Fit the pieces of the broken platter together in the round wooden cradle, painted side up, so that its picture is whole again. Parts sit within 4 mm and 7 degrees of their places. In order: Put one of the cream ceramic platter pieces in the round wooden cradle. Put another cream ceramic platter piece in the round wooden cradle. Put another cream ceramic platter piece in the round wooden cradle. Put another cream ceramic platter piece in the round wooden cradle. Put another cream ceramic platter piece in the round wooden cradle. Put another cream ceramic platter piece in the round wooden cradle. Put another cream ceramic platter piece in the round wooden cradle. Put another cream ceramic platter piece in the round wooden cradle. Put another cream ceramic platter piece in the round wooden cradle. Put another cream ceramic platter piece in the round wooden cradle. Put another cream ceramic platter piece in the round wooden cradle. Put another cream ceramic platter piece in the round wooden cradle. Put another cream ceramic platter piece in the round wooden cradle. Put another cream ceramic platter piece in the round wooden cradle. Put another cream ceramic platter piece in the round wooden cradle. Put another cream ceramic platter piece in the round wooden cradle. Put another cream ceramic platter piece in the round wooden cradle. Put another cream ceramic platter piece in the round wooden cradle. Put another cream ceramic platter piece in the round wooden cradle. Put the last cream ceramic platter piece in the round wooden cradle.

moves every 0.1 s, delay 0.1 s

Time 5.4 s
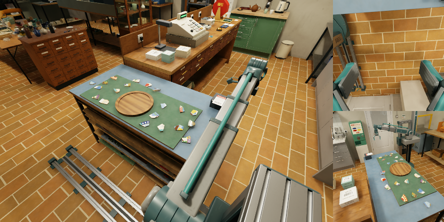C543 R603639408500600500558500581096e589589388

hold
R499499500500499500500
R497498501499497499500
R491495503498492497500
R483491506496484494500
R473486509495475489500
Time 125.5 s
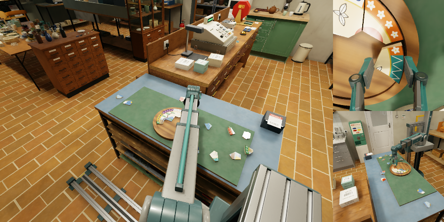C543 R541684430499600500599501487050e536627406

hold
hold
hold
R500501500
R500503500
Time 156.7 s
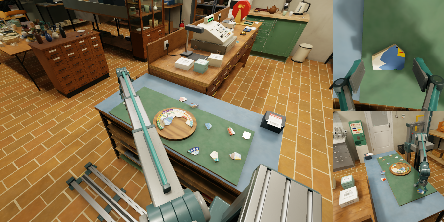C543 R426688490500600500593500464079e435630467

R499508500
R499513500
R499514500500500500491
R500513500
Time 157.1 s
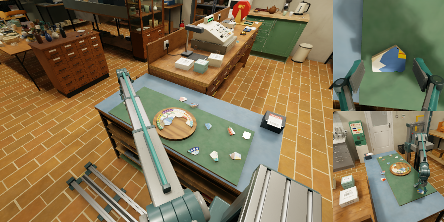C543 R426690490500600500593500464079e435632467

R500510500
hold
hold
hold
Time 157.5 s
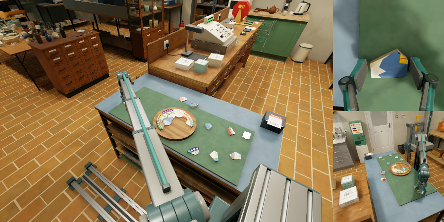C543 R426693490500600500593500464070e435635467

R500500500500500500486
hold
hold
hold
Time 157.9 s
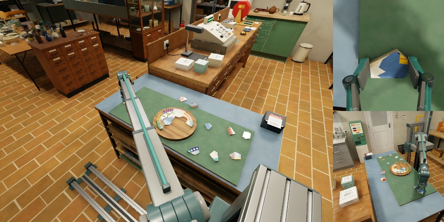C543 R426693490500600500593500464062e435636467

hold
R500500500500500500493
R500500500500500500504
hold
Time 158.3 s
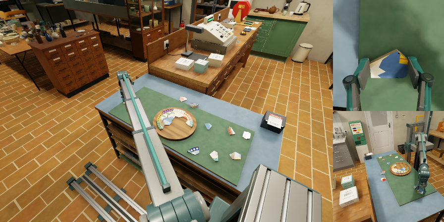C543 R426693490500600500593500464061e435635467

hold
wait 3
R500496500
R500491500
R501481499500501500500
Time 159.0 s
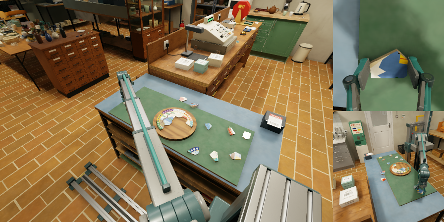C543 R426693490500600500593500464061e435635467

R504474497500502500500
R514475492500507500500
R525481486500512500500
R541489477500520500500
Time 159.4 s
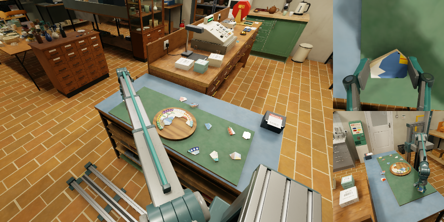C543 R427686489500600500592500462061e436629466

R554495470500526500500
R563499464500530500500
R567500462500532500500
R568500461500533500500
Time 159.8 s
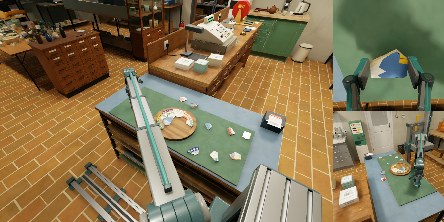C543 R443683480500600500579500438061e451626456

R568500461500534499500
R568500461500534499500
R568500461499533499500
R568500461499533500500
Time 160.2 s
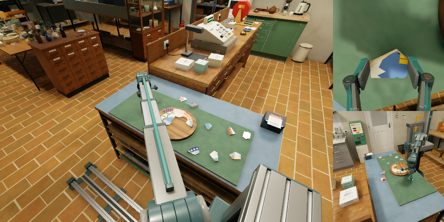C543 R464683469500600500553500415061e472627442

R568500461500533500500
R568499461500533500500
R568499461500533499500
R568499462500533499500
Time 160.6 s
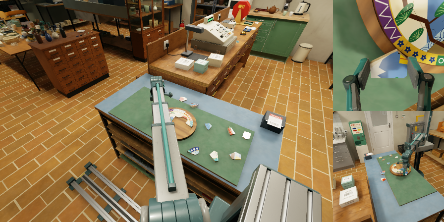C543 R490683454499600500512500401061e493627429

R566500462500533499500
R560502466500529500500
R550504471499525500500
R535504480499517500500
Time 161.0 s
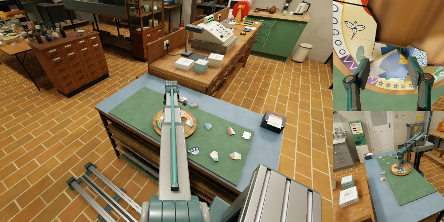C543 R512683441500600500474500403061e512627416

R521504488499510499500
hold
R503501499500502499500
R501500500
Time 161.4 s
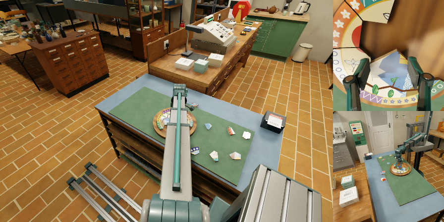C543 R522685436500600500459500409061e520628411

hold
hold
R500501500
R500503500
R500505500
